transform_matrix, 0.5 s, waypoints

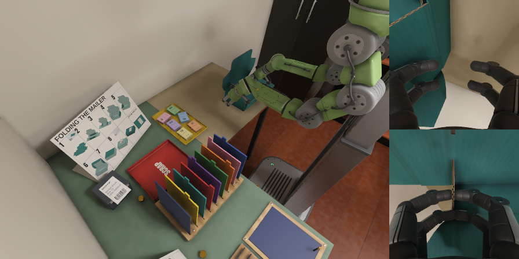R 531 -209 835, 59 -4 -81, 8 100 0, 0, tips 19 -8 130, 18 6 130, -18 6 129, -18 -5 129. L 511 71 881, 52 -35 -78, 8 93 -37, 46, tips 18 31 131, 18 -31 131, -18 -31 131, -18 31 131. Base. Camera 62 930 1680, 42 -50 -76, -76 -64 0
right matrix: -0.803 0.075 0.591 0.531 0.060 0.997 -0.045 -0.209 -0.592 -0.001 -0.806 0.835; gripper: 0.000; thumb: 0.019 -0.008 0.130; index: 0.018 0.006 0.130; middle: -0.018 0.006 0.129; ring: -0.018 -0.005 0.129
left matrix: -0.853 0.079 0.517 0.511 -0.127 0.928 -0.351 0.071 -0.507 -0.365 -0.781 0.881; gripper: 0.046; thumb: 0.018 0.031 0.131; index: 0.018 -0.031 0.131; middle: -0.018 -0.031 0.131; ring: -0.018 0.031 0.131
base: 0.000 0.000 0.000

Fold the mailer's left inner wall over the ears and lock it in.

right matrix: -0.809 0.074 0.583 0.529 0.060 0.997 -0.043 -0.208 -0.584 0.000 -0.812 0.830; thumb: 0.019 0.000 0.126; index: 0.020 -0.009 0.119; middle: -0.018 -0.007 0.122; ring: -0.018 0.008 0.121
left matrix: -0.603 0.077 0.794 0.503 -0.243 0.930 -0.275 0.018 -0.760 -0.358 -0.543 0.876; gripper: 0.047; thumb: 0.018 0.032 0.131
